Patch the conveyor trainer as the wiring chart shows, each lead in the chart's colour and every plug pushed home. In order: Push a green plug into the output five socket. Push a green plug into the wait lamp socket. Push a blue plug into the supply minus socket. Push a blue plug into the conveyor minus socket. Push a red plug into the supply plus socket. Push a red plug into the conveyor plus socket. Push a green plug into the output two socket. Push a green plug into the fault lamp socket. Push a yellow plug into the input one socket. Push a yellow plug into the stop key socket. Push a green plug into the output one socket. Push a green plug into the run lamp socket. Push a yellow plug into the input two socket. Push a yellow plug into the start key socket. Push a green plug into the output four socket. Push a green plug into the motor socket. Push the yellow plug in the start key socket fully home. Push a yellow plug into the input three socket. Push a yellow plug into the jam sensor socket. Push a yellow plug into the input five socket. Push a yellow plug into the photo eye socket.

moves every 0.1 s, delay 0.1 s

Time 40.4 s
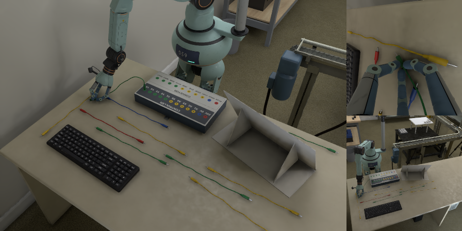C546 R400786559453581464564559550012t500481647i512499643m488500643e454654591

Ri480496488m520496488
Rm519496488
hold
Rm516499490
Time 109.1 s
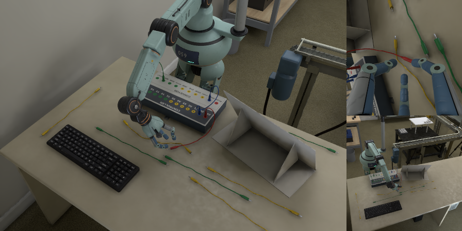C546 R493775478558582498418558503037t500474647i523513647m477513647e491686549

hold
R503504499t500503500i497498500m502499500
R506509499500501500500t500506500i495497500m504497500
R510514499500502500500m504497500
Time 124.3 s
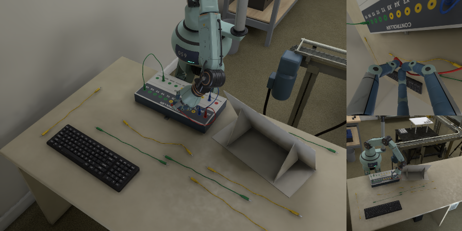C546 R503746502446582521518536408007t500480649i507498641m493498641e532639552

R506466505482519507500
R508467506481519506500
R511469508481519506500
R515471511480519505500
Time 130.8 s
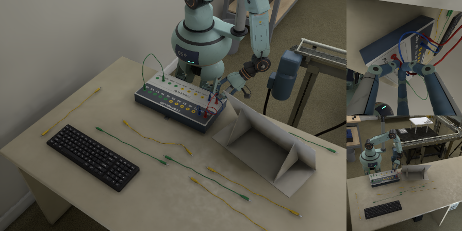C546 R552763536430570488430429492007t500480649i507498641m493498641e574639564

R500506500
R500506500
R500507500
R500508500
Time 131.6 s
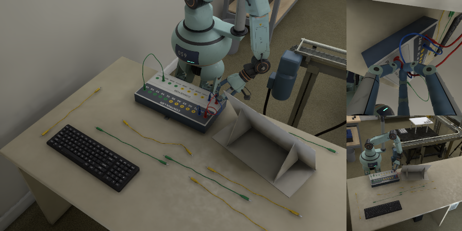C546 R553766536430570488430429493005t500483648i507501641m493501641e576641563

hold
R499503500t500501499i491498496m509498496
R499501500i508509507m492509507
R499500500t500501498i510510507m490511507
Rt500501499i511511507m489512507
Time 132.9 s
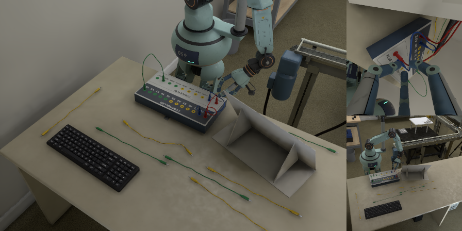C546 R558758536430571488430429493019t500484646i516510648m486509647e576635568

R487459487501503494500i499499500
R483450484501505491500
R479447480502506488500
R474450476502507487500
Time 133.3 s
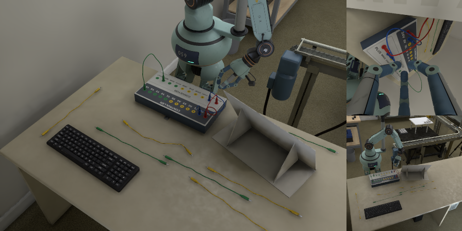C546 R552738531438578492422438495017t500484646i514509647m486508647e559616576

R469458470501508485500
R464468465500508484500
R458478461500508484500
R455488459499508483500
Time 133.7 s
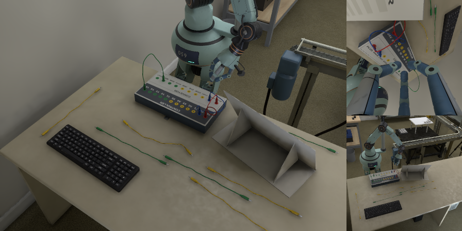C546 R541723520455589498411455503017t500484646i514509647m486508647e545609580

R454495458498509482500
R454498458498509482500
R453499458497509481500
R453500458496509481500
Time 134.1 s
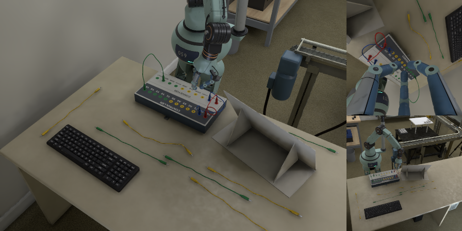C546 R522719502480598502403480516017t500484646i514509647m486508647e530612574

R454502460495509482500
R454507460494510482500
R457516462494510482500
R460527465494509482500
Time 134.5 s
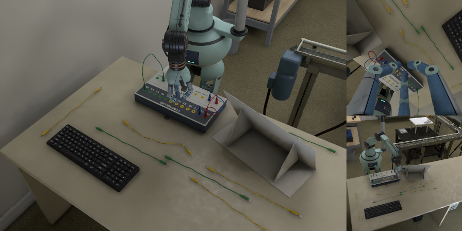C546 R500721482511599495406512532017t500484646i514508647m486508647e510629562

R466540471493509483500
R473549478493509484500
R480556484493508486500
R485559488493508487500
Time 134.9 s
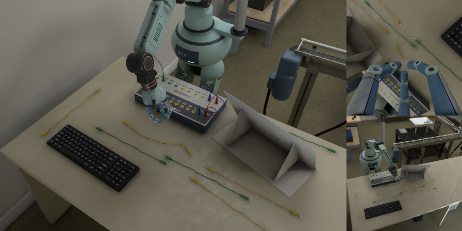C546 R487735471532594485415535540017t500484646i514508647m486508647e498646555

R487561490493507488500
R488560490493506490500
R491551492495505493500
R494543494497504495500
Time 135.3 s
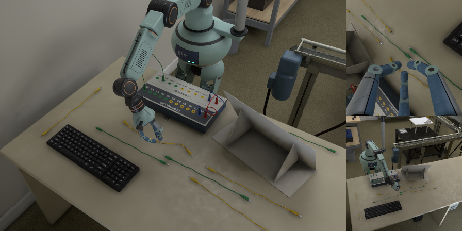C546 R481760466545585473427553543017t500484646i514508647m486508647e489669552

R496531495498502497500
R498522497
R500511498
hold
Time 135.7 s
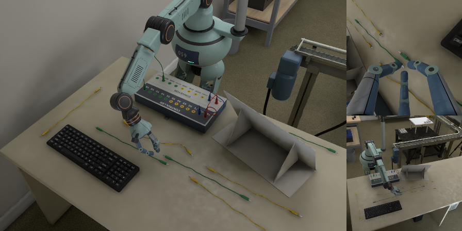C546 R478774463549581469431558544017t500484646i514508647m486508647e486687551

R501501500
hold
hold
R502504499
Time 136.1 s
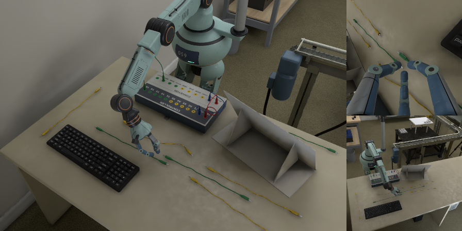C546 R478775463549582469431558544017t500484646i514508647m486508647e486687551

R505509498
R508514497
R509516495501500501500
R509515495
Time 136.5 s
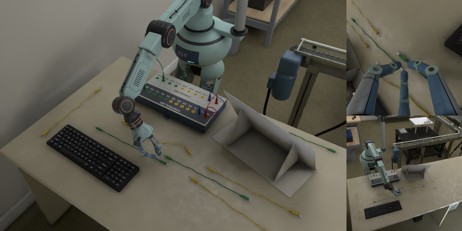C546 R480778462549582469431558544017t500484646i514508647m486508647e487691551

R509512495
R505510497
R502511499
R500511500
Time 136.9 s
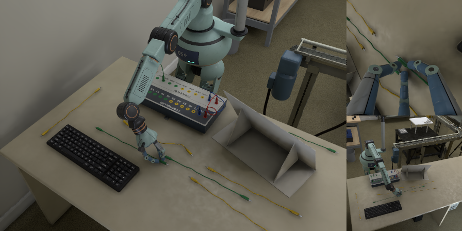C546 R484784460548582470431557545017t500484646i514508647m486508647e490698551

R501513501
R502515500
R503515500i502506502
R503515501i504508503m498507503
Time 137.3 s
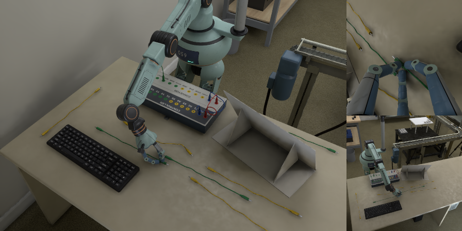C546 R483786460548582469431557544012t500484646i511502644m486502644e490704551

Ri505509504m498508504
Ri506510505m497509504
Ri506512505m498513505
Ri488498496m514499496
Ri481494488m520496488
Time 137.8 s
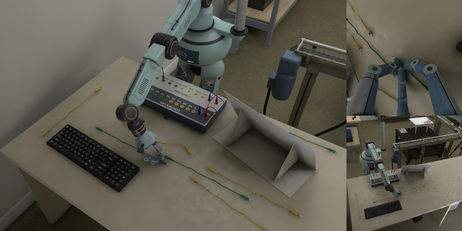C546 R483786460549581468431558544012t500483646i511501643m487501644e490706552

hold
Rm515496489
Rm515497490
hold
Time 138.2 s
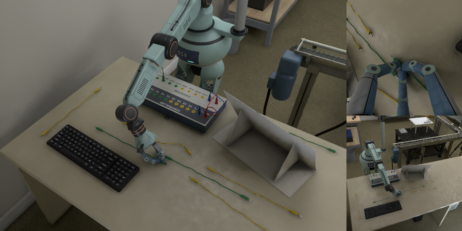C546 R483786460549581468432559543006t500481646i507499641m493499641e489706552

Ri484497490m516497490
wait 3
R505502502
R504491506
R503483512502500503500
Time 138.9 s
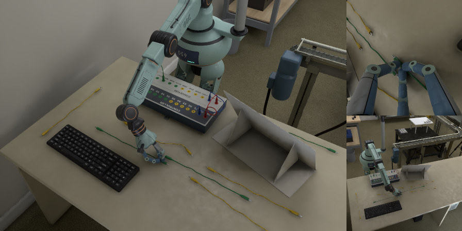C546 R483786461549581468432558544006t500482647i507499641m493499641e489702552

R500477520502501504500
R500477528505502506500
R501477534508502510500
R502476541511503515500
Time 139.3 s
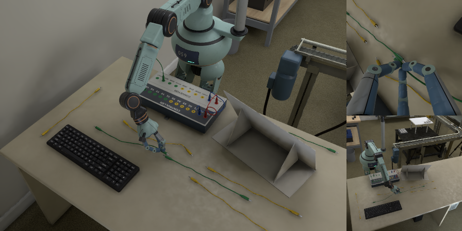C546 R484777471542586471429551548005t500482647i507499642m493499641e489676551

R503475546514504518500
R503478545515505519500
R502481540515505518500
R501484535515504517500
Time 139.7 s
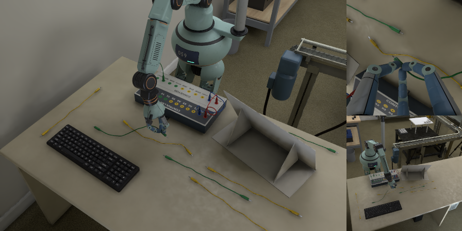C546 R484768490518597486423523560005t500482647i507499642m493499641e496649555

R502485532515504516500
R502485533516505517500
R501484535517505518500
R501483538519505519500
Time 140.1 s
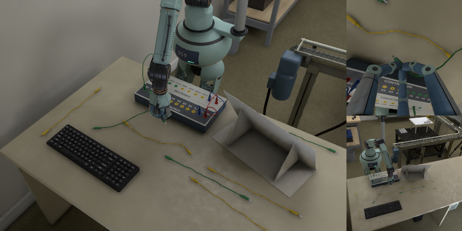C546 R484760507491599510427487567005t500482647i507499642m493499641e507635558

R501482541520506520500
R500481545521506521500
R500482548522506520500
R500487551521506518500
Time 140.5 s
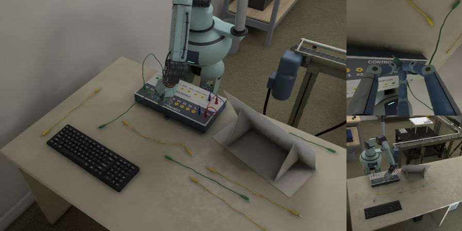C546 R484753525469588535439453564005t500482647i507499642m493499641e513632558

R500494552519505517500
R500510539515504512500
R499523525510503508500
R499525514506502505500
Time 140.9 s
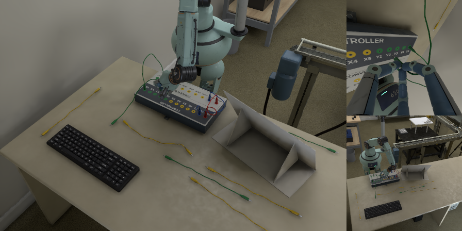C546 R484753544456570556455429554005t500482647i507499642m493499641e517635555

R500519508
R500510503
R500503501
hold
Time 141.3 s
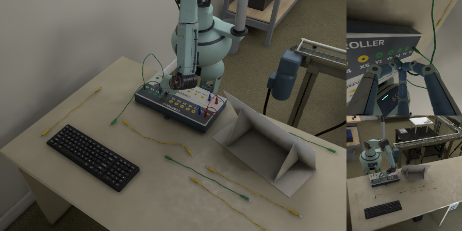C546 R484760547455567559458425552005t500482647i507499642m493499641e516643551

hold
hold
R500501500
R499502500500500501500
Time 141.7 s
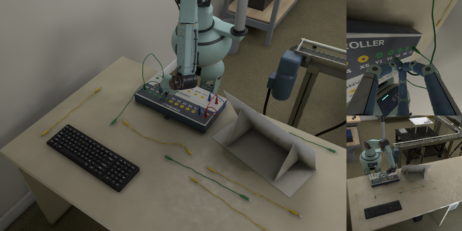C546 R484760547455567559458425552005t500482647i507499642m493499641e516643551

R499504500500500502500
R499505500
R500504500500500501500
R500503500
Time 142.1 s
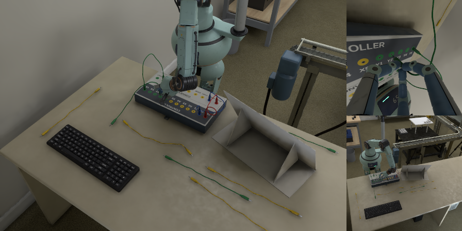C546 R483762547453566559460425552005t500482647i507499642m493499641e517644550

R500503500
R500504500
R500504500
R500503500
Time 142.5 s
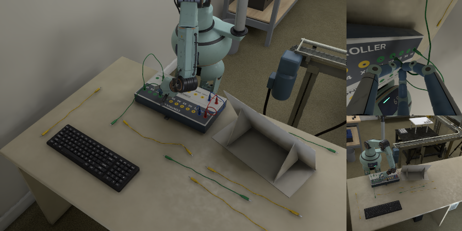C546 R483763547453565559460424552005t500482647i507499642m493499641e517645550

R501504499
R501505499
R500505500
R500499500
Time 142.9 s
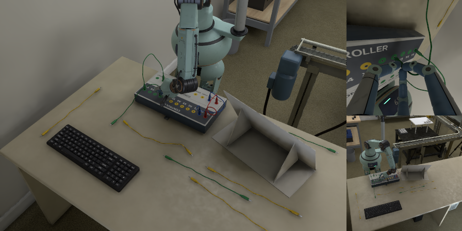C546 R484764547453565559460424552005t500483647i508500642m494500641e517647549

R500497500
hold
hold
Rm516497490
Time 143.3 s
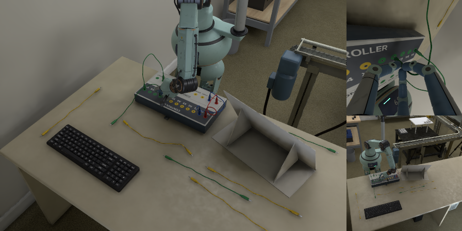C546 R483764547453566559460424552005t500483647i508499642m493499641e517646549

hold
R500500500
R500502501
R500504501
R501506500
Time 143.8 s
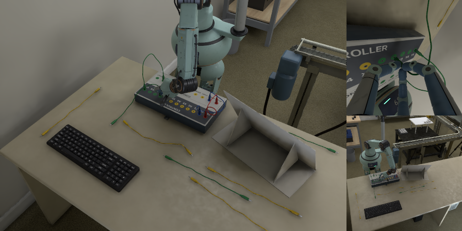C546 R483764547453565559460424552005t500483647i508499642m494500641e517647549

R501507499
R501507500
R500508500
R500509500i484493489m516494489
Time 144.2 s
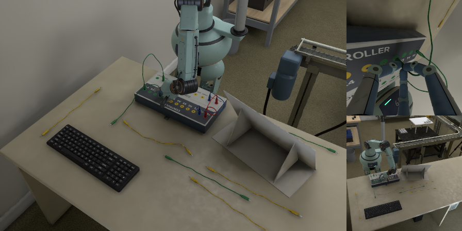C546 R484766547453565559460424552004t500484646i508502642m494502642e517648549

R500509500
R500507500i484493489m516494489
hold
hold
R500503500i492497496m507497496
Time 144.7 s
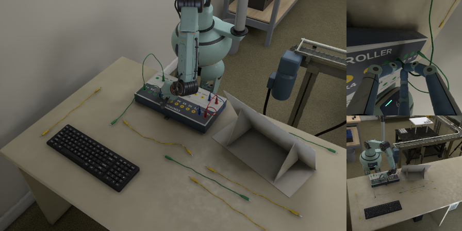C546 R484767547453565560460424551005t500484646i508503642m494504642e517650548

R500501501i508506505m490506505
R499500501i509507506m489507506
R499500501i510508506m488508506
R500498500i505504502m495503502
R501495498i499500499m501499499
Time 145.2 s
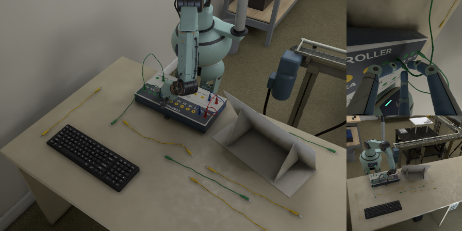C546 R484767547453565559460424552020t500484646i516510648m483510648e517649548

R503492496i497498499m503498499
R505489493
R508484489
R509479487
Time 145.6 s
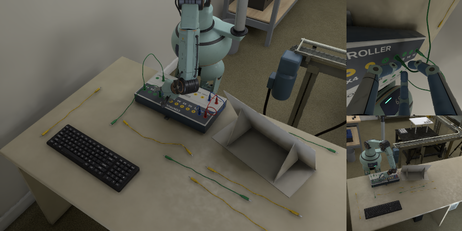C546 R485764545453566559460425552017t500484646i515509647m485509647e518647549

R502475490498502498500
R490473493494505496500
R476477494488509492500
R466484492483513489500
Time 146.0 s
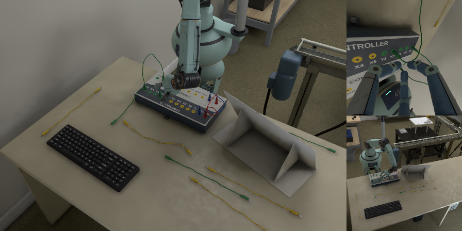C546 R484752541459572557459430559017t500484646i514508647m486508647e514635556

R463494491481515488500
R464501491479515489500
R467505492478515491500
R470506494478515492500
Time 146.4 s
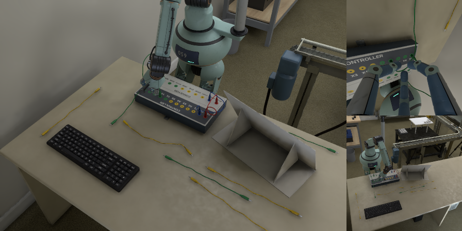C546 R471750537481589542464454581016t500484646i514508647m486508647e503630563

R472508495477515493500
R472509495477515494500
R473509495477515496500
R474509495477515497500
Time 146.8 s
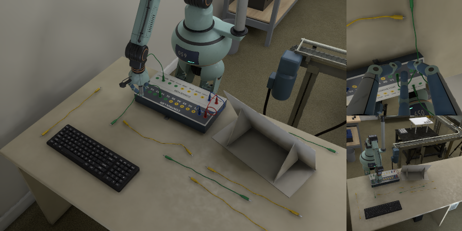C546 R459754534498599512481487597016t500484646i514508647m486508647e491626572

R476508496480513499500
R479508497483511500500
R483507497485510500500
R486507498487508500500
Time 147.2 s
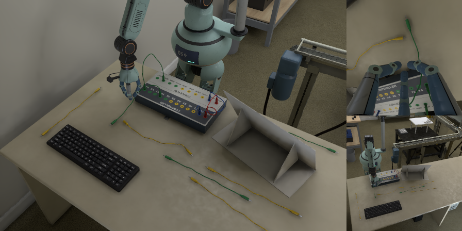C546 R449757531500599483500517599016t500484646i514508647m486508647e483626579

R488506498490506501500
R490505498491506501500
R491505498492505501500
R491505498493505501500
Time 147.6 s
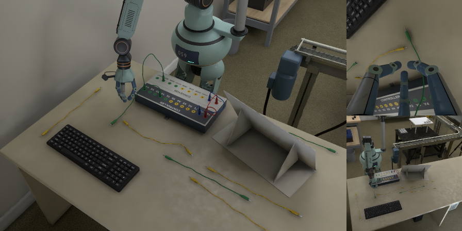C546 R443760530496595468511533594016t500484646i514508647m486508647e479628581

R491505498493505501500
R491506498493504501500
R490507497492504501500
R489507497492505502500
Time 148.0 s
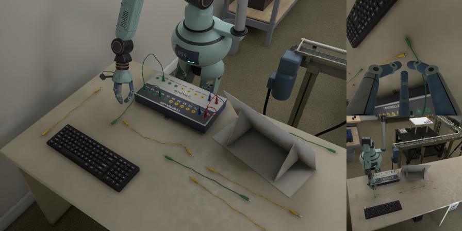C546 R439762529493591459516542589016t500484646i514508647m486508647e476630582

R488510498492506502500
R488512497492505502500
R490515498493505503500
R493517499494504502500
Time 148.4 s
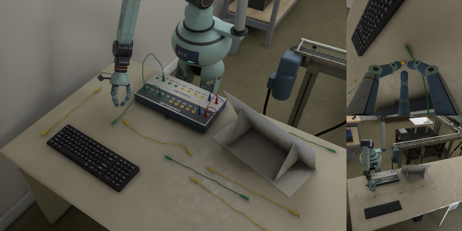C546 R434766527487585449522553582016t500484646i514508647m486508647e471635581

R497518500497502501500
R499517500499501501500
R501510500
R501503500
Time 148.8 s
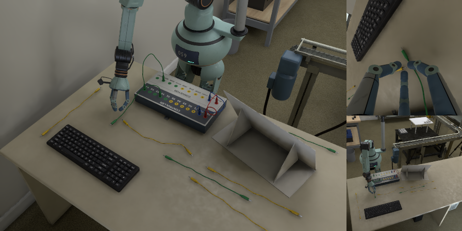C546 R432774527483582445524557579016t500484646i514508647m486508647e468642579

hold
hold
R500504498500504500500
R499508495500508500500
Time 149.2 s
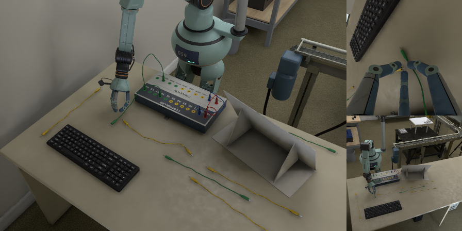C546 R432775527483582445524557578016t500484646i514508647m486508647e468643579

R499512492500512500500
R498514490500513500500
R496514489500509500500
R495514490500504500500
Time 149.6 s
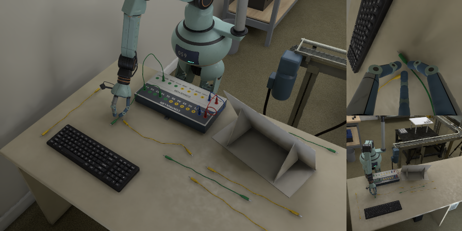C546 R431780523474582449537557573016t500484646i514508647m486508647e469647575

R497512493
R499511498
R500510500
R500512501i501501500
